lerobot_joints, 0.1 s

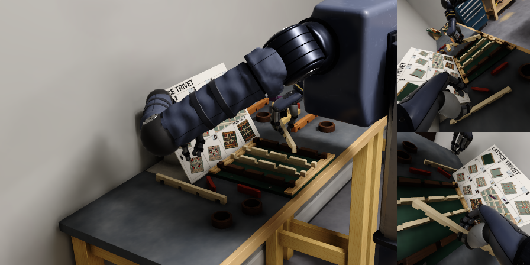R joints -1 26 2 107 51 -77 -42, 447 -258 94, 0 0 -100, 67 74 0, 7, tips 15 36 124, 24 58 125, 7 59 125, -10 43 56, -21 41 51. L joints 50 42 -66 91 88 -58 -49, 501 124 133, 0 0 -100, -10 99 0, 23, tips 15 -28 124, 24 -65 125, 7 -66 125, -10 -40 66, -21 -39 59. Torso joints 885. Base. Camera -624 1194 866, 66 -64 -39, -72 -70 -6
{"right_j1.pos": -1.0, "right_j2.pos": 25.7, "right_j3.pos": 1.6, "right_j4.pos": 106.7, "right_j5.pos": 51.1, "right_j6.pos": -76.8, "right_j7.pos": -41.7, "right_grip.pos": 7, "right_thumb_x.pos": 15.2, "right_thumb_y.pos": 36.4, "right_thumb_z.pos": 123.8, "right_index_x.pos": 23.9, "right_index_y.pos": 58.0, "right_index_z.pos": 125.0, "right_middle_x.pos": 6.8, "right_middle_y.pos": 58.5, "right_middle_z.pos": 124.7, "right_ring_x.pos": -9.9, "right_ring_y.pos": 43.1, "right_ring_z.pos": 55.9, "right_little_x.pos": -21.5, "right_little_y.pos": 41.4, "right_little_z.pos": 51.4, "left_j1.pos": 49.6, "left_j2.pos": 41.8, "left_j3.pos": -66.4, "left_j4.pos": 90.9, "left_j5.pos": 87.7, "left_j6.pos": -58.2, "left_j7.pos": -48.6, "left_grip.pos": 24, "left_thumb_x.pos": 15.3, "left_thumb_y.pos": -27.6, "left_thumb_z.pos": 124.3, "left_index_x.pos": 24.0, "left_index_y.pos": -65.2, "left_index_z.pos": 125.5, "left_middle_x.pos": 6.6, "left_middle_y.pos": -65.8, "left_middle_z.pos": 125.5, "left_ring_x.pos": -9.8, "left_ring_y.pos": -40.2, "left_ring_z.pos": 65.9, "left_little_x.pos": -21.0, "left_little_y.pos": -38.9, "left_little_z.pos": 59.4, "t1.pos": 884.7, "forward.pos": 0.0, "left.pos": 0.0, "turn_left.pos": 0.0}

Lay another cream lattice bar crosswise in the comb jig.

{"right_j1.pos": -4.5, "right_j2.pos": 22.2, "right_j3.pos": 1.2, "right_j4.pos": 112.3, "right_j5.pos": 43.1, "right_j6.pos": -75.3, "right_j7.pos": -32.8, "right_grip.pos": 0, "right_thumb_x.pos": 17.1, "right_thumb_y.pos": 53.4, "right_thumb_z.pos": 117.8, "right_index_x.pos": 21.7, "right_index_y.pos": 49.2, "right_index_z.pos": 121.6, "right_middle_x.pos": 5.8, "right_middle_y.pos": 50.8, "right_middle_z.pos": 121.4, "right_ring_x.pos": -10.2, "right_ring_y.pos": 42.6, "right_ring_z.pos": 55.9, "right_little_x.pos": -20.8, "right_little_y.pos": 40.8, "right_little_z.pos": 51.8, "left_j1.pos": 49.6, "left_j2.pos": 41.8, "left_j3.pos": -66.4, "left_j4.pos": 90.9, "left_j5.pos": 87.7, "left_j6.pos": -58.1, "left_j7.pos": -48.7, "left_grip.pos": 24, "left_thumb_x.pos": 15.4, "left_thumb_y.pos": -27.5, "left_thumb_z.pos": 124.3, "left_index_x.pos": 24.0, "left_index_y.pos": -65.4, "left_index_z.pos": 125.5, "left_middle_x.pos": 6.5, "left_middle_y.pos": -65.7, "left_middle_z.pos": 125.5, "left_ring_x.pos": -9.9, "left_ring_y.pos": -40.2, "left_ring_z.pos": 65.6, "left_little_x.pos": -20.8, "left_little_y.pos": -38.8, "left_little_z.pos": 59.4, "t1.pos": 884.7, "forward.pos": 0.0, "left.pos": 0.0, "turn_left.pos": 0.0}
